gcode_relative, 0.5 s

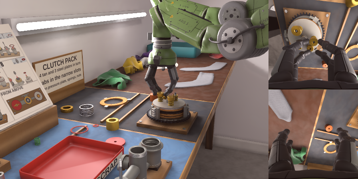R 455 -338 141, 1 0 -100, -12 99 0, 126, tips 18 -74 147, 18 74 147, -18 74 147, -18 -74 147. L 399 -79 102, 0 0 -100, 100 -9 0, 21, tips 19 19 147, 18 -18 147, -18 -15 146, -18 14 146. Base. Camera 247 833 391, 25 -92 -29, -96 -26 -1

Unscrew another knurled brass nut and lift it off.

T1 G91 G1 X0.3 Y-0.2 Z-0.2
T2 G91 G1 X15.4 Y7.4 Z0.7 A0.2 B0.0 C58.7 S3.3
T2 M100 (thumb) 0.2 -10.8 -4.9
T2 M100 (index) 0.0 16.4 -8.0
T2 M100 (middle) 0.0 14.8 -6.6
T2 M100 (ring) 0.0 -14.5 -7.5
